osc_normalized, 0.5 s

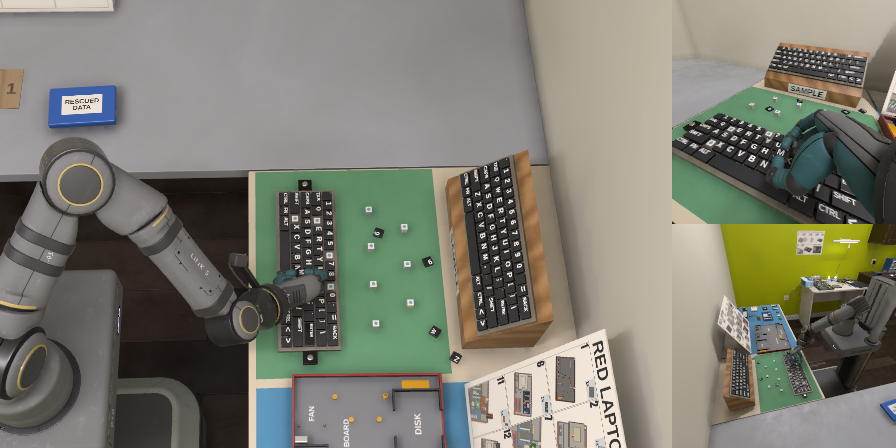R 469 193 39, -1 64 -77, 100 2 0, 5, tips 15 26 90, 16 50 92, 5 37 57. Base. Camera 451 -389 1443, 5 43 -90, 100 -4 4

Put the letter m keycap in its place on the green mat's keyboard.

[-0.009, 0.004, -0.025, -0.010, 0.003, -0.009, 1.00, 0.000, 0.000, 0.000, 0.000, 0.000, 0.000, 0.000, 0.000, 0.000, 0.000, 0.000, 0.000]
